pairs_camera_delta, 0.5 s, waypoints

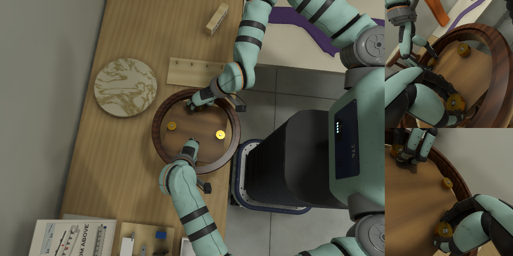R 27 -67 902, -2 25 97, -99 16 -6, 21, tips 13 23 105, 21 56 105, 5 57 105. L -3 80 861, -2 25 97, -23 94 -25, 21, tips 12 -22 104, 20 -56 106, 5 -55 105. Base. Camera 1841, 2 -25 -97

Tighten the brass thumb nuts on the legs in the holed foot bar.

R: position x=+0 y=+0 z=-1 rotation rx=-0.5 ry=+5.2 rz=+19.6 grip=-15 thumb thumb_x=+2 thumb_y=+24 thumb_z=-9 index index_x=-3 index_y=-13 index_z=-4 middle middle_x=+0 middle_y=-12 middle_z=-5 | L: position x=+0 y=+0 z=+0 grip=-14 thumb thumb_x=+2 thumb_y=-8 thumb_z=-1 index index_x=-1 index_y=+5 index_z=-1 middle middle_x=+0 middle_y=+2 middle_z=+0
